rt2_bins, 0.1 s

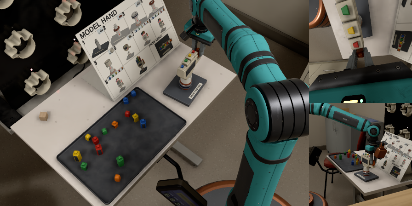R 420 -490 146, 0 -1 -100, 99 -13 0, 19. Camera 155 405 1089, 26 -52 -81, -90 -44 -1

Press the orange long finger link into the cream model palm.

0 128 128 126 128 128 128 230
